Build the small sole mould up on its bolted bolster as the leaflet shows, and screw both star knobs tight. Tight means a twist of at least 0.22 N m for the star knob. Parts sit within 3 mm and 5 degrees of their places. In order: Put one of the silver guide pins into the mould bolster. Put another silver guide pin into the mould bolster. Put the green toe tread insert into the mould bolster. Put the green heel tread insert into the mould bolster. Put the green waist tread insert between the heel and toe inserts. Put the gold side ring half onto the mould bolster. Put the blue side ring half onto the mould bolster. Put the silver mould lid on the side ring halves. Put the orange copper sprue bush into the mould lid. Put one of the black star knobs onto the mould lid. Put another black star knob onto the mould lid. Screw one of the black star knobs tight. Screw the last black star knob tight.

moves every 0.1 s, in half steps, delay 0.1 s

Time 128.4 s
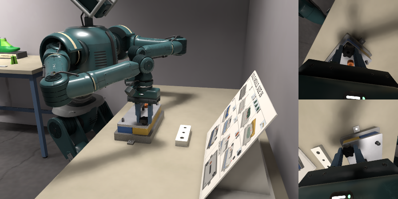C519 R496601486500600499409501542033e432558449 L487602545499600500599501512033e538547601

R498500503501526498513 L501500498500526500513
hold
L500500500
hold
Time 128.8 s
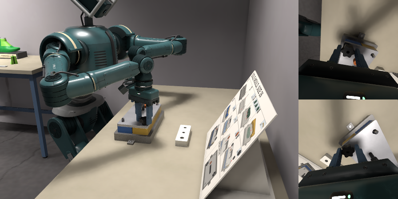C519 R496601486501600499425501566046e431558449 L487602545499600500598501483046e538547601

hold
hold
R500500500500456500500 L500500500500456500500
R500500500500410500500 L500500500500412500500
R500500500500390500500 L500500500500390500500
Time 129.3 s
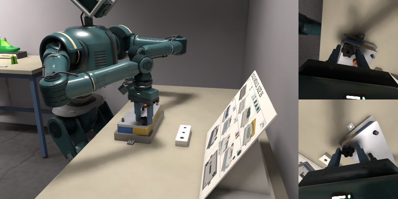C519 R496601486501600499418501557046e431558449 L487602545499600500600501494046e538547601

R500500500500390500500 L500500500500390500500
R500500500500390500500 L500500500500388500500
R500500500500390500500 L500500500500388500500
R500500500498390499500e501490498 L500500500500390500500
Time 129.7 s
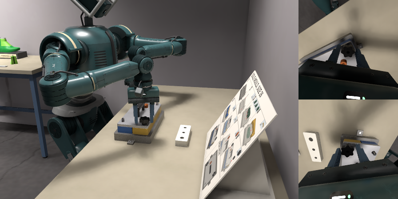C519 R496601486501600500402500481046e431557449 L487602545499600500574501567046e538548601

R500500500498388499500 L500500500500390500500
R500500500500390500500 L500500500500390500500
R500498500500390500500 L500500500500390500500
R502500501500388500500 L500500500500388500500e500498500
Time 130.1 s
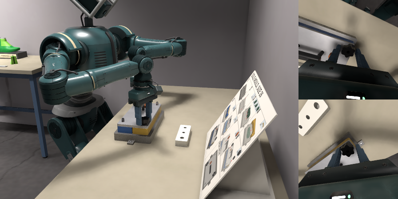C519 R495601486500600499454500411046e431556448 L487602545499600500492500600046e537550601

R500500500500390500500 L500500500500390500500
R500500500500390500500 L500500500500390500500
R500500500500390500500 L500500500500390500500
R500500500500388500500 L500500500500388500500
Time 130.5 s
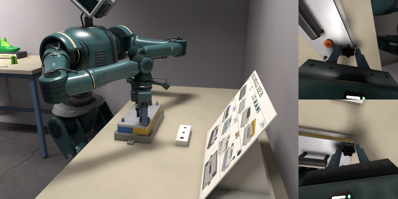C519 R496601486501600499522499403046e431555448 L487602545499600500430499571046e537550601

R500500500498388499500 L500500500500390500500
R500500500498388499500e497492498 L500500500500388500500
R500500500500390500500 L500500500500388500500
R500500500500390500500 L500500500500390500500
